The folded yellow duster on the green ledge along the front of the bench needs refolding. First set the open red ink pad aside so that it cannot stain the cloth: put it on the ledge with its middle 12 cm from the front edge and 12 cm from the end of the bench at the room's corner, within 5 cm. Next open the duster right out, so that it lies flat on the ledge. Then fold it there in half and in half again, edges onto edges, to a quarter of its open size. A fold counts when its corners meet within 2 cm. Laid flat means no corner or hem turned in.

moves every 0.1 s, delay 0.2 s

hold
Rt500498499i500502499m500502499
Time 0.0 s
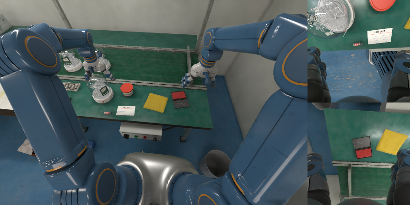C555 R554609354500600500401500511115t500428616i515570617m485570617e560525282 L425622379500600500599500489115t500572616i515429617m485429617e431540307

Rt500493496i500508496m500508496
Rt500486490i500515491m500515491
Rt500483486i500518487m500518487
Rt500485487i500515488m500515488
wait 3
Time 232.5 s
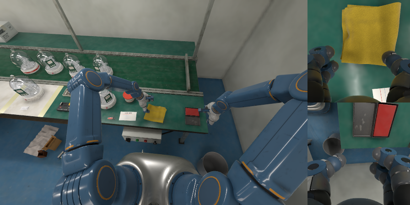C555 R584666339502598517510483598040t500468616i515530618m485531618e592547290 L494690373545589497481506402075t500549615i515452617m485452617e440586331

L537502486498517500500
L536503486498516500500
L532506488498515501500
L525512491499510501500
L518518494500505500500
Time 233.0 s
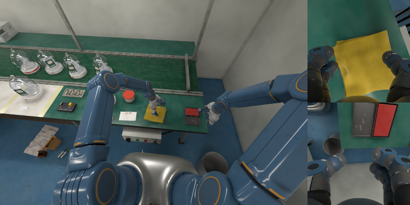C555 R584666339502598517510483598040t500468616i515530618m485531618e591547290 L514692366540589479452502412075t500550615i515452617m485452617e456592333

L510518497
L505514499
L502507500
hold
hold
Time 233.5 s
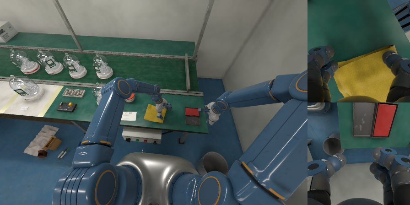C555 R584666339502598517510483598040t500468616i515530618m485531618e591547290 L521700364538589476445501416075t500550615i515452617m485452617e462600333

hold
hold
L500505500
L500509499
L499509499
L499507500
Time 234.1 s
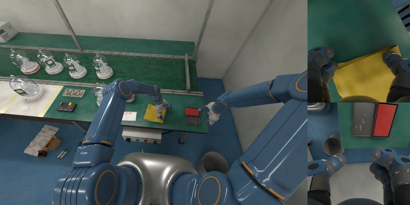C555 R584666339502598517510483598040t500468616i515530618m485531618e591547290 L521702364539589476445501416075t500550615i515452617m485452617e462602333

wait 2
Lt500500501m498499501
Lm498498501
Lt500502501i500498500m497496501
L500502498t500505500i500496500m497493500
L499502497t500505500m497493500
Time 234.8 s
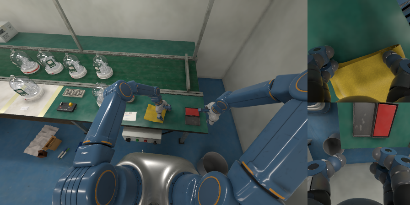C555 R584666339502598517510482598040t500468616i515530618m485531618e592547290 L521703364539589477446502416075t500550616i515452617m486453617e462603333

L499502497t500505500m497492500
L499502498m497492500
Lt500502499
Lm496494500
L500502499t500499500i500502500m498502500
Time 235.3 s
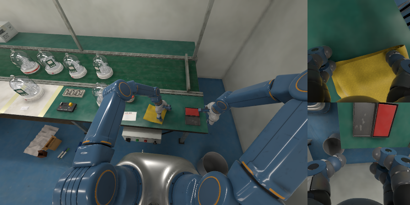C555 R584666339502598517510483598040t500468616i515530618m485531618e591547290 L520703363539589477446502416086t500556616i515448617m486446617e461603333

Lt500495500i500505500m499507500
Lt500491501i500508500m499510500
Lt500493500i500506500m499509500
hold
Li500503500m498507500
Lt500498500
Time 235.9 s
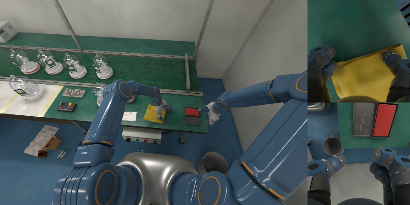C555 R584666339502598517510483598040t500468616i515530618m485531618e591547290 L520703363539589477446502416073t500548616i515455617m486452617e461603333

L499498498t500499500
L499490498
L498482501499498500500i500501500e492487501
L493479505500493500500i500498500m500498500
L488482508501489500500t500506500i500492500m500492500
L486488509501488500500
